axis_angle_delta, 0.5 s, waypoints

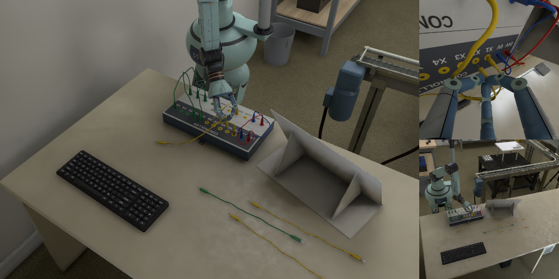R 376 309 119, 42 56 -71, 29 66 69, 6, tips 0 -17 147, 8 -1 141, -7 -3 140. Base. Camera 1336 882 1147, -58 -39 -71, -56 83 0

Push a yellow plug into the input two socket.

position: 0.0 0.3 -0.9; rotation: -0.98 0.20 -0.01 1.4; gripper: 0.7; thumb: 0.0 0.2 0.0; index: -1.6 -0.4 -1.0; middle: 1.5 -0.3 -1.0
base: 0.0 0.0 0.0
